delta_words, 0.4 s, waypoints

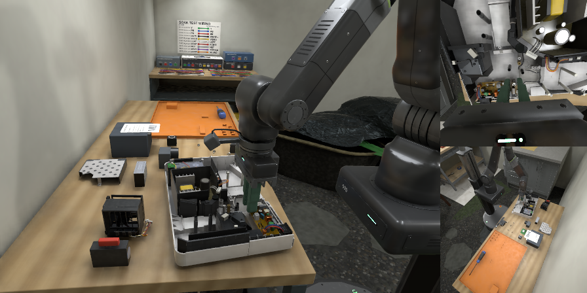R 79 335 461, 0 100 0, -24 0 97, 15. Camera 379, 2 41 91, 100 -5 0

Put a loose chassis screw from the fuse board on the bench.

R right 1 down 3 away 1 tipaway 0 close 3
